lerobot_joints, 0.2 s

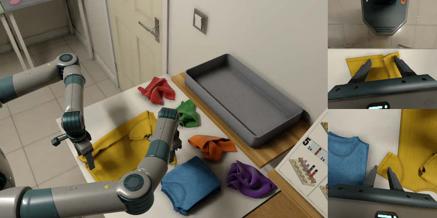R joints 94 31 -99 77 -85 84 -135, 715 -217 46, 0 0 -100, -1 100 0, 38. L joints 89 10 -91 122 89 -91 121, 404 -39 45, 0 2 -100, -15 99 2, 84. Torso joints 580. Base. Camera 310 -815 1115, 37 58 -73, 84 -54 0
{"right_j1.pos": 94.1, "right_j2.pos": 31.1, "right_j3.pos": -98.5, "right_j4.pos": 77.3, "right_j5.pos": -85.4, "right_j6.pos": 84.4, "right_j7.pos": -134.6, "right_grip.pos": 29, "left_j1.pos": 89.0, "left_j2.pos": 9.9, "left_j3.pos": -90.7, "left_j4.pos": 122.3, "left_j5.pos": 88.8, "left_j6.pos": -90.9, "left_j7.pos": 121.3, "left_grip.pos": 66, "t1.pos": 580.4, "forward.pos": 0.0, "left.pos": 0.0, "turn_left.pos": 0.0}

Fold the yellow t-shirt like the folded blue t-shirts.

{"right_j1.pos": 94.1, "right_j2.pos": 31.1, "right_j3.pos": -98.5, "right_j4.pos": 77.3, "right_j5.pos": -85.5, "right_j6.pos": 84.4, "right_j7.pos": -134.6, "right_grip.pos": 29, "left_j1.pos": 87.3, "left_j2.pos": 11.0, "left_j3.pos": -92.3, "left_j4.pos": 123.0, "left_j5.pos": 86.7, "left_j6.pos": -90.2, "left_j7.pos": 121.3, "left_grip.pos": 66, "t1.pos": 580.3, "forward.pos": 0.0, "left.pos": 0.0, "turn_left.pos": 0.0}
